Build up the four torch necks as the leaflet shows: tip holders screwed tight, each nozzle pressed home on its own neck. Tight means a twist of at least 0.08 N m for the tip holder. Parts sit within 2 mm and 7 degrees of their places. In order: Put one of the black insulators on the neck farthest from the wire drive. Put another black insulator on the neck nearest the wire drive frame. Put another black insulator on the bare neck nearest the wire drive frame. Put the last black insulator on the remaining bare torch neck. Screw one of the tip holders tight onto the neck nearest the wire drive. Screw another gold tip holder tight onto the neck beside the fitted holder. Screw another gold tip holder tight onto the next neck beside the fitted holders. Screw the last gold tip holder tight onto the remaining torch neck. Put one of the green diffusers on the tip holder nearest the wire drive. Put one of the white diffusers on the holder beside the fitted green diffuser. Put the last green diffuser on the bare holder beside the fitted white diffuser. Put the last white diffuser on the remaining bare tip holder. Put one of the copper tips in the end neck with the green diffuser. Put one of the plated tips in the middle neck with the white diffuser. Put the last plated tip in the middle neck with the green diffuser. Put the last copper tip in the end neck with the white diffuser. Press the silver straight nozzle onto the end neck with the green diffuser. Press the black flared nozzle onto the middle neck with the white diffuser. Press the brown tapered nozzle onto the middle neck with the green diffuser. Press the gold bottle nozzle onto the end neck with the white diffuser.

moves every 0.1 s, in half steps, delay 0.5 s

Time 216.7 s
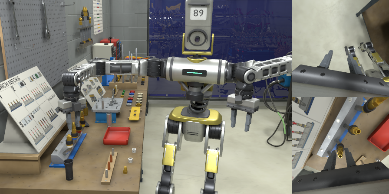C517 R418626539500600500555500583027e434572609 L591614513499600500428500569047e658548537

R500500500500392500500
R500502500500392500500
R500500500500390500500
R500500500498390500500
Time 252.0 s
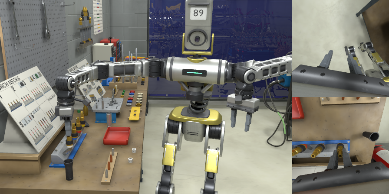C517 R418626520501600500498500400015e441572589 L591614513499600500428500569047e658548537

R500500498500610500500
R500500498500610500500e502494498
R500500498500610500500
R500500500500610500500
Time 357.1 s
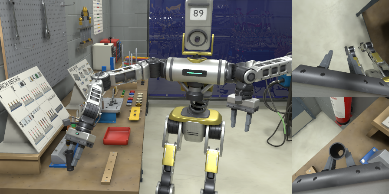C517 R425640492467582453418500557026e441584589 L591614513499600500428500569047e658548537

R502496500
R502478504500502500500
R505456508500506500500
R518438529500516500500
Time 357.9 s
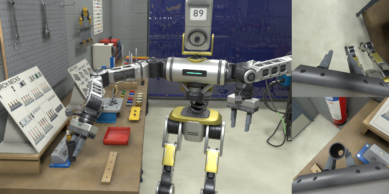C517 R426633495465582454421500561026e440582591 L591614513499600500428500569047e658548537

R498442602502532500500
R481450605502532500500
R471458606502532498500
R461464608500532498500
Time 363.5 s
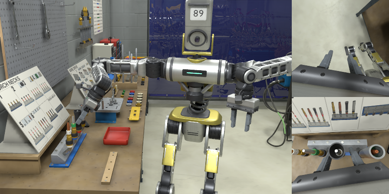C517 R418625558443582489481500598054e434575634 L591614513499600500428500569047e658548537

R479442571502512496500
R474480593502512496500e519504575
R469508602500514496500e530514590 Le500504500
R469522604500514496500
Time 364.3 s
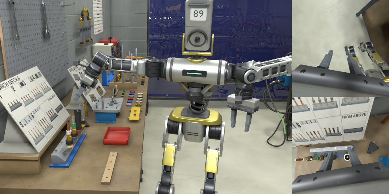C517 R412603577445584496492500600045e438574649 L591614513499600500428500569047e658549537

R450528595500512494500e545510551
R446528591500512496500e538510538
R440528588500514496500
R436530586500514496500
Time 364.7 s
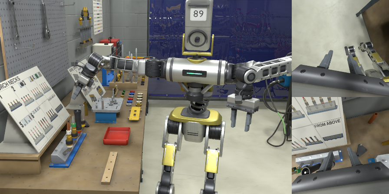C517 R404608599448585501502500600045e448577667 L591614513499600500428500569047e659549537

R434530586500514496500
R431530584500514498500e506506504
R427530580498514498500e496508496
R425530575498512496500e483502485
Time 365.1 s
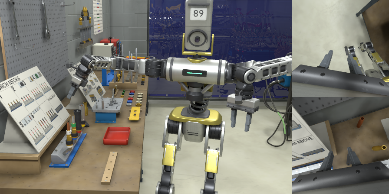C517 R392614618452587505511500599045e456579676 L591614513499600500428500569047e659549537

R425532571500512496500e477500479
R428532568500512498500e472502472
R440534554500512498500e476502472
R466538530500510498500e483506479
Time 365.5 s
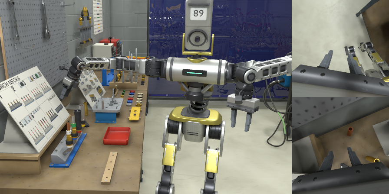C517 R380620634455589509520500598045e457579677 L591614513499600500428500569047e659549537

R485534509
R494520500
R500508500
R500502498
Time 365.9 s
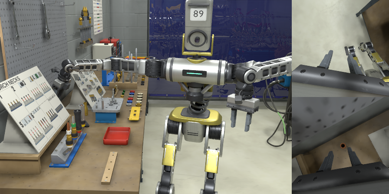C517 R363628651459590513530500595045e452580672 L591614513499600500428500569047e659549537

hold
hold
hold
R500520500
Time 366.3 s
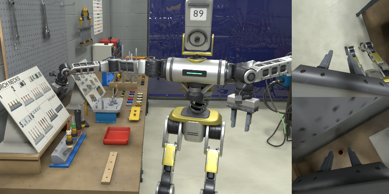C517 R361633652460590514532500595045e450581670 L591614513499600500428500569047e659549537

R500542498
R500560500498500500500
R500566500
R500552500e498516494
R500532498
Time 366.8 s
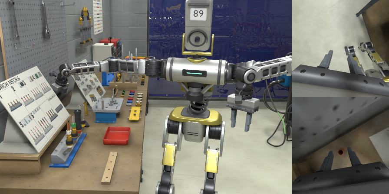C517 R361635652460590514532500595045e450581670 L591614513499600500428500569047e659549537

R500514500
hold
hold
R500500500500500500460
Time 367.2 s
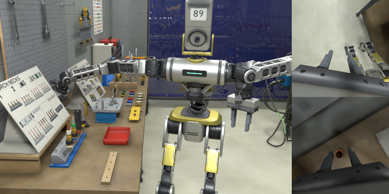C517 R361647652460591513532500595045e449583669 L591614513499600500428500569047e659549537

R500500500500500500460
R500500500500500500460
hold
R500496500
R500482500
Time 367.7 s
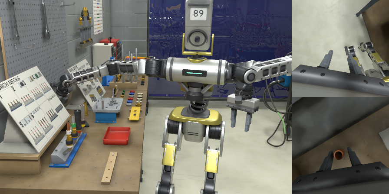C517 R361649652460590513532500595045e449584668 L591614513499600500428500569047e659549537

R504464496
R517448487
R527440478
R527450480
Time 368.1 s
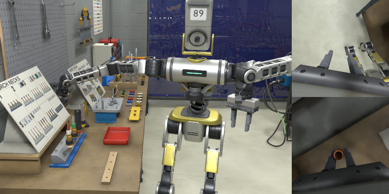C517 R361649652460591513532500595025e449584668 L591614513499600500428500569047e659549537

R519468485
R508486493e504502504
Re500504500
hold
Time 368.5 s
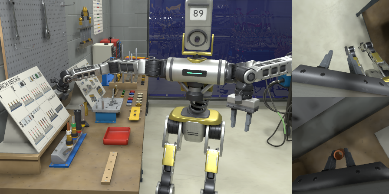C517 R364639649459590513532500595025e452581671 L591614513499600500428500569047e658549537

R500500500
hold
hold
R515488489
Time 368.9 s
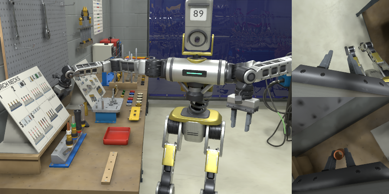C517 R367635648460591513532500595025e453581673 L591614513499600500428500569047e658549537

R530474474
R549458457e515496515
R560448442e513496513
R565444430e504494504
R565444426e494490496
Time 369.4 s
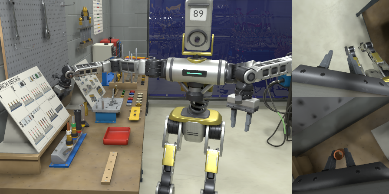C517 R367635647460591513532500595025e453580673 L591614513499600500428500569047e659549537

R563446420e485494485
R560452414
R554456407
R552462403
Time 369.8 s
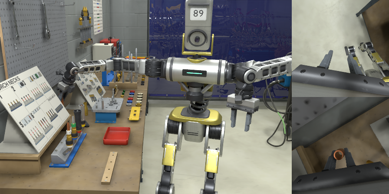C517 R376627639459590513532501595025e455580676 L591614513499600500428500569047e658549537

R547464399e450494437
R539468396
R535472392
R533474392
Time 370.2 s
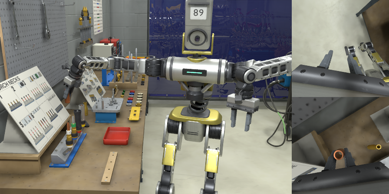C517 R391615620459590513532500595025e451577671 L591614513500600500428500569047e658548537

R531478392
R529480392
R529480392
R529478394
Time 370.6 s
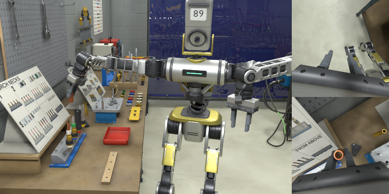C517 R400608599460590513532500595025e441575656 L591614513499600500428500569047e658549537

R529478394e493482393
R529478394e501476394
R527480395e509474396
R526486401e516474407
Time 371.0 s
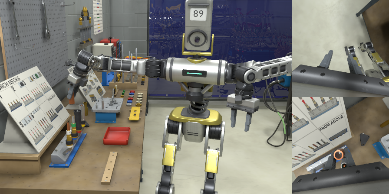C517 R407603575460591514532500595025e434573634 L591614513499600500428500569047e658549537

R519506429e514480439
R510524463
R503524486
R500516496500500500500
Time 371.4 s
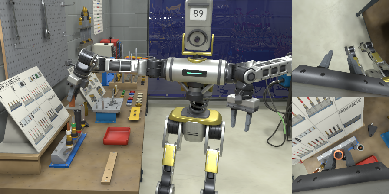C517 R414598553460591514532500595025e434569611 L591614513499600500428500569047e658549537

hold
R500502500
hold
hold
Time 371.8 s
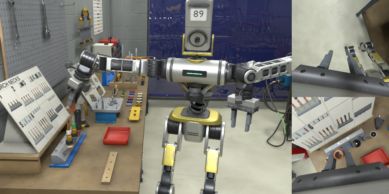C517 R417601540460590514532500595025e436567603 L591614513499600500428500569047e659549537

hold
R502512500
R502524500
R502530500
R500528500
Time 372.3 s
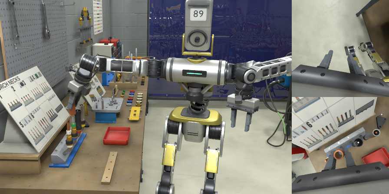C517 R417602539460590514532500595025e436567602 L591614513499600500428500569047e659549537

R500528502
R500528500
R500524500
R500520500
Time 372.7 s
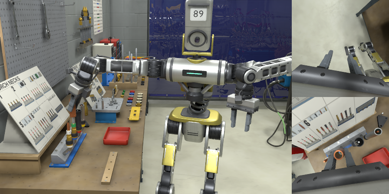C517 R417606539460590514532500595025e435568603 L591614513499600500428500569047e659549537

R500514500
R502510500
hold
R500502500
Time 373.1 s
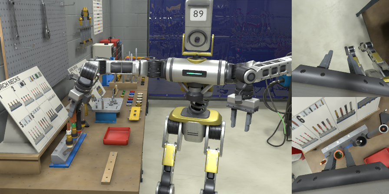C517 R417612540460590514532500595025e435570603 L591614513499600500428500569047e659549537

hold
hold
R502512500
R502526500
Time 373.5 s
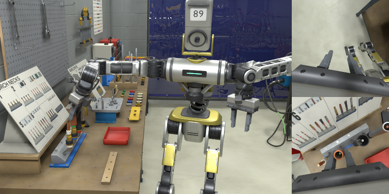C517 R417615540460590514532500595025e435571604 L591614513499600500428500569047e659549537

R500532500
R498532500
R498526500
R498526502
R498524502
